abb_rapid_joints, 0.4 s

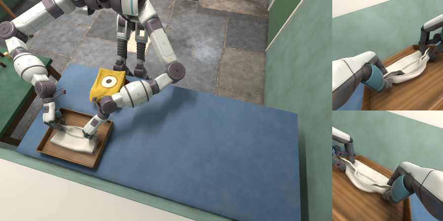R joints 108 48 -91 101 28 -39 76, 877 -121 48, 31 25 -92, 93 14 35, 0, tips 22 44 154, 24 73 155, 9 56 78. L joints 88 41 -62 98 34 -45 49, 884 83 45, 29 -27 -92, -91 22 -35, 0, tips 22 -47 153, 24 -74 155, 9 -56 79. Torso joints 350. Base. Camera 1040 615 1053, -38 -11 -92, -23 97 -2
T_ROB_R: MoveAbsJ [108.5,48.1,-90.9,101.1,28.0,-39.0,75.8], vmax, fine, tool0;
T_ROB_R: g_MoveTo 0.5;
T_ROB_R: Set_thumb [22.0,43.8,153.6];
T_ROB_R: Set_index [23.9,73.1,155.3];
T_ROB_R: Set_middle [8.9,56.2,78.1];
T_ROB_L: MoveAbsJ [88.1,41.1,-62.3,98.3,34.2,-44.7,49.0], vmax, fine, tool0;
T_ROB_L: g_MoveTo 0.0;
T_ROB_L: Set_thumb [22.2,-46.7,152.7];
T_ROB_L: Set_index [23.9,-73.7,155.0];
T_ROB_L: Set_middle [9.1,-56.2,78.7];
Set_torso [350.5];
Set_base [0.0,0.0,0.0];

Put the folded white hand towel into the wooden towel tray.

T_ROB_R: MoveAbsJ [107.8,48.3,-90.9,101.6,27.9,-39.2,75.8], vmax, fine, tool0;
T_ROB_R: g_MoveTo 0.0;
T_ROB_R: Set_thumb [22.4,55.7,150.2];
T_ROB_R: Set_index [25.9,60.3,151.3];
T_ROB_R: Set_middle [8.9,56.2,78.0];
T_ROB_L: MoveAbsJ [87.4,41.4,-62.4,98.5,34.5,-44.6,49.0], vmax, fine, tool0;
T_ROB_L: Set_thumb [22.1,-56.2,149.7];
T_ROB_L: Set_index [25.6,-61.5,151.1];
T_ROB_L: Set_middle [9.2,-56.2,78.8];
